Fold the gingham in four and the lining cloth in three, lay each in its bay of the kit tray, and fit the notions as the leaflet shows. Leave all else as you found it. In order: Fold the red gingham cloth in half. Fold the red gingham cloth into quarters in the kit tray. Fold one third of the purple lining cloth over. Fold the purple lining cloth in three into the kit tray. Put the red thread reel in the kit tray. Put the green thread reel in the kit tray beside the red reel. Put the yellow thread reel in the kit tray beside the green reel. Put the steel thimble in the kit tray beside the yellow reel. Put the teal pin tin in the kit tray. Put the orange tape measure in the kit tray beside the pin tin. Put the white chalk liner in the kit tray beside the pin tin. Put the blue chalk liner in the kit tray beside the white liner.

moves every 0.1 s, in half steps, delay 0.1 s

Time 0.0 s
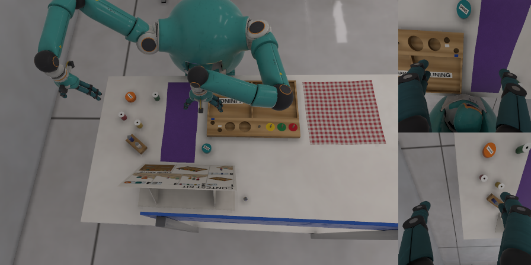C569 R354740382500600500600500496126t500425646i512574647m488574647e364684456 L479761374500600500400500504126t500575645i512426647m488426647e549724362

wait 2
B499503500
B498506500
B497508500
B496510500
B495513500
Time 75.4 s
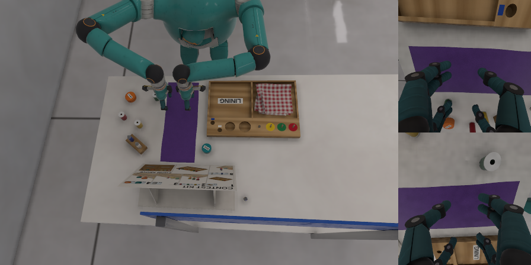C569 R434787395500600500505500600050t500465645i512533647m488533647e373704431 L461787393500600500495500400049t500534645i512467646m488467647e534728408

R504552496 L504548496
R502544498 L500544500
R500534500e507510493 L498534502
R500524502 L498524502
R500510502
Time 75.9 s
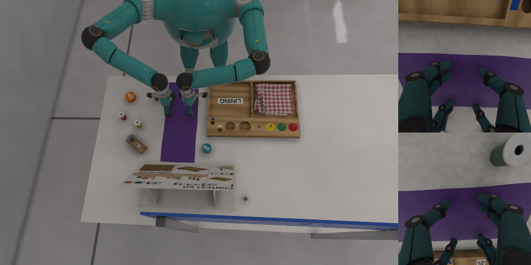C569 R435799394500600500505500600050t500465645i512533647m488533647e376710427 L462799392500600500495500400049t500534645i512467646m488467647e535735407

R500502500 L498500500
hold
hold
R500502500 L502504500
R502506500 L502508500
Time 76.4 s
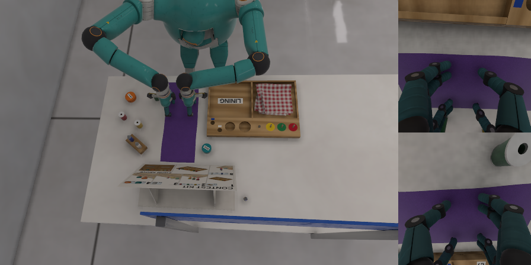C569 R435800394500600500505500600050t500465645i512533647m488533647e376710427 L462799393500600500495500400049t500534645i512467646m488467647e535736407

R502506500 L500508498
R500506500 L498506498
hold
hold
L500504500
R500504500 L500506500
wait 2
Rt500505500i500495500m500495500 Lt500495500i500504500m500504500
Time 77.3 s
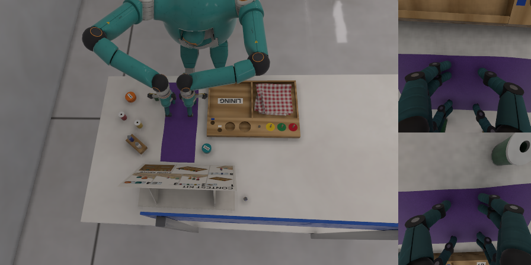C569 R436801394500600500505500600050t500465645i512533647m488533647e376710427 L462801392500600500495500400049t500534645i512468646m488467646e535737407

hold
Rt500505500i500495500m500495500 Li500504500m500504500
Rt500505500i500495500m500495500 Lt500495500i500504500m500504500
Rt500505500i500495500m500495500 Li500504500m500504500
Rt500505500i500495500m500495500 Lt500496500i500504500
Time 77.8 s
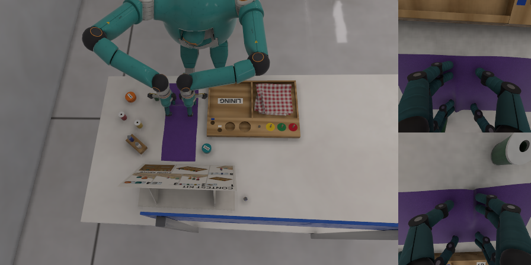C569 R436801394500600500505500600038t500472645i512527646m488527646e376710427 L462801393500600500495500400039t500528645i512472646m488472646e535737407

Rt500505500i500495500m500495500 Lt500496500i500504500m500504500
Rt500505500i500496500m500495500 Lt500496500i500504500
Rt500505500i500496500m500496500 Lt500496501i500504501m500504501
Rt500505500i500496500m500496500 Lt500496501i500504501m500504501
Rt500505500i500496500m500496500 L502506500t500496500i500504500m500504500
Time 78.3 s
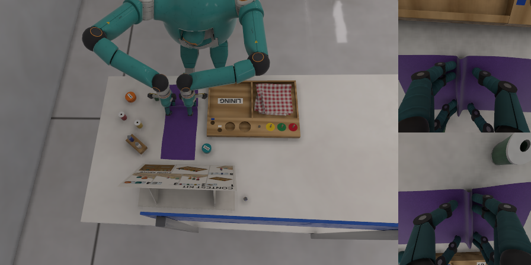C569 R436801394500600500505500600024t500479645i512521646m488521646e376710426 L462801392500600500495500400028t500522645i512477646m488476646e535737407

Rt500505500i500496500m500496500 Lt500495500i500505500m500505500
Rt500504500i500496500m500496500 Lt500495500i500505500m500505500
Rt500504500i500496500m500496500 Lt500495500i500504500m500504500
Rt500504500i500496500m500496500 Lt500495500i500505500m500504500
Rt500504500i500496500m500496500 Lt500495500i500505500m500504500
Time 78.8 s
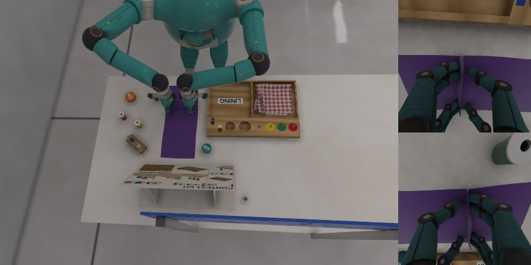C569 R436801394500600500505500600012t500486645i512515646m488515646e376710427 L462801392500600500495500400015t500515645i512484646m488483646e535737407

Rt500504501i500496501m500496501 Lt500496500m500504500
Rt500504501i500496501m500496501 Lt500496500i500504500m500504500
Rt500504500i500496500m500496500 Lt500496500i500504500m500504500
Rt500506500i500495500m500495500 Lt500496500i500504500m500504500
Rt500506500i500495500m500495500 Lt500496500i500504500m500504500
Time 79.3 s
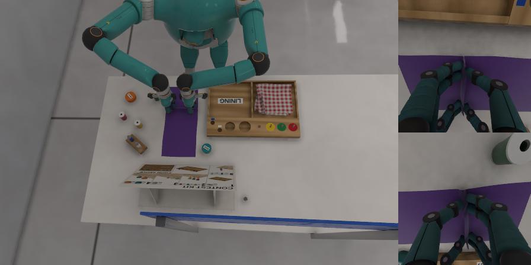C569 R436800394500600500505500600001t500492646i512509647m488509647e376710427 L462801392500600500495500400003t500509645i512490646m488489646e535737407

R498504500i500495500m500495500 Lt500496500i500504500m500504500
Rt500501499i500494499m500494499 Lt500496500i500504500m500504500
Ri500493499m500493499 Lt500501500i500505500m500505500
Rt500504499i500497499m500497499 Li500506500m500506500
Rt500508497i500496498m500496498 Lm500506500
Rt500512496i500494497m500494497 Li500506499m500506499
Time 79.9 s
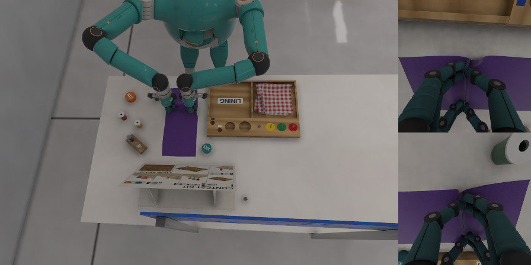C569 R436800394500600500505500600000t500492647i512506648m488505648e376710427 L462800393500600500495500400000t500508646i512494647m488493647e535737407

Rt500512495i500492496m500493496 Lt500497499i500503499m500503499
Lt500493497i500505497m500505497
Lt500490496i500507497m500507497
R498504500 L502506498t500490496i500507497m500507497
R498496500 L502498498
R498486500 L502488498
R498476498 L502476496
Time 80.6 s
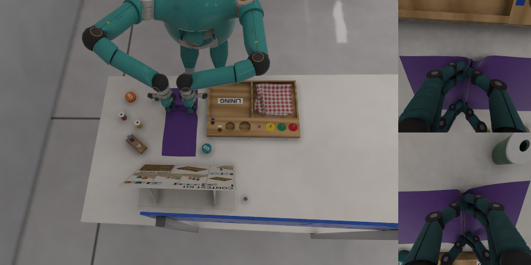C569 R436800394500600500505500600000t500494647i512507647m488507647e376710427 L462800392500600500495500400000t500509646i512496647m488495647e535737407

R498470496 L501468494
R499470494 L501468494
R499470492 L501470492
R499470492 L501468492
R499470490 L499468492
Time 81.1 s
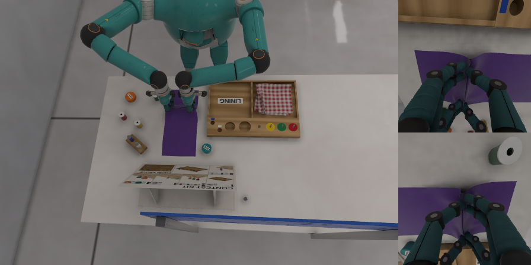C569 R436792392500600500505500600000t500494647i512507647m488507647e376707428 L462792391500600500495500400000t500509646i512495647m488495647e535733408

R497470490 L499468492
R499470490 L501468490
R499468488 L501470488
R499470486 L499472486
R497472484 L499470484e492478503
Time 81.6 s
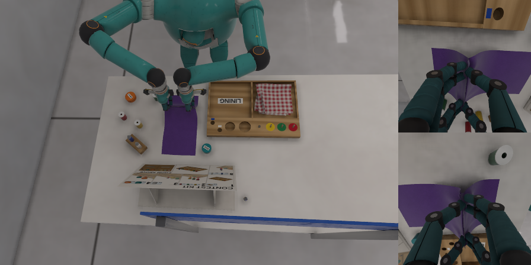C569 R436784390500600500505500600000t500494647i512507647m488507647e376705429 L462784388500600500495500400000t500509646i512495647m488495647e534728408

R497472484 L498470482
R499472484 L500472482
R498474482 L500474482
R496474480e510488501 L500474480
R496474478 L500476478
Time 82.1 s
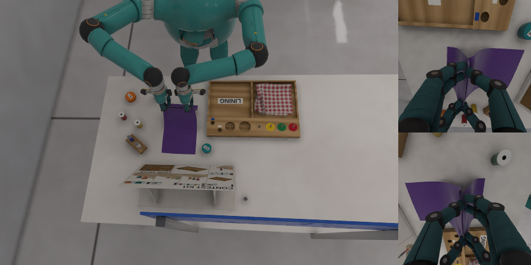C569 R435776385500600500505500600000t500494647i512507647m488507647e377703430 L461776384500600500495500400000t500509646i512495647m488495647e531724409

R496476478 L500478476
R496480476 L500480474
R495482472 L499484472
R495484472 L499484472
R498488476 L502486474
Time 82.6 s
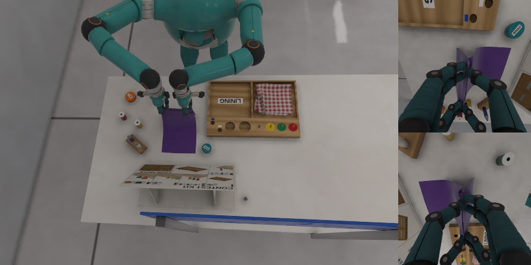C569 R435769379500600500505500600000t500494647i512507647m488507647e380701429 L461770377500600500495500400000t500509646i512495647m488495647e528721409

R498492478 L502488478
R496496482 L503492484500498500500
R497498488 L503496490
hold
hold
